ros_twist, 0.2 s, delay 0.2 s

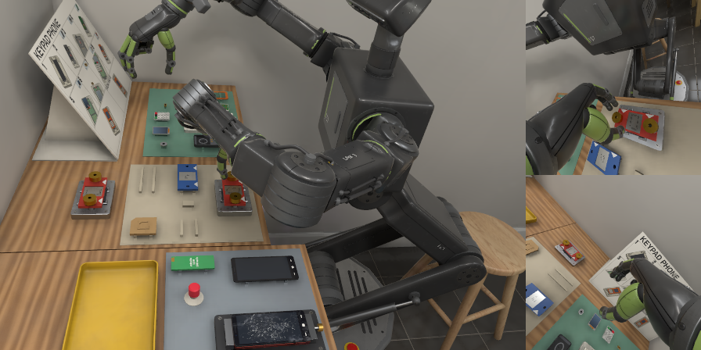R 531 -1 221, 0 0 -100, 94 35 0, 62, tips 15 8 124, 24 85 125, 7 85 125, -10 41 66, -21 39 60. L 334 136 65, 0 0 -100, 71 71 0, 39, tips 15 -19 124, 24 -74 125, 7 -73 125, -10 -41 66, -21 -39 59. Camera 374 932 656, -11 -79 -60, -99 4 12

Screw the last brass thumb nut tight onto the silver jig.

right_twist: {linear: {x: 0.000, y: 0.000, z: 0.000}, angular: {x: 0.00, y: 0.00, z: 0.00}}
right_gripper: {position: 0.063}
right_thumb: {thumb_x: 0.000, thumb_y: 0.000, thumb_z: 0.000}
right_index: {index_x: 0.000, index_y: 0.000, index_z: 0.000}
right_middle: {middle_x: 0.000, middle_y: 0.000, middle_z: 0.000}
right_ring: {ring_x: 0.000, ring_y: 0.000, ring_z: 0.000}
right_little: {little_x: 0.000, little_y: 0.000, little_z: 0.000}
left_twist: {linear: {x: -0.008, y: 0.067, z: 0.001}, angular: {x: -0.02, y: 0.01, z: 0.66}}
left_gripper: {position: 0.039}
left_thumb: {thumb_x: 0.000, thumb_y: 0.000, thumb_z: 0.000}
left_index: {index_x: 0.000, index_y: 0.000, index_z: 0.000}
left_middle: {middle_x: 0.000, middle_y: 0.000, middle_z: 0.000}
left_ring: {ring_x: 0.000, ring_y: 0.000, ring_z: 0.000}
left_little: {little_x: 0.000, little_y: 0.000, little_z: 0.000}
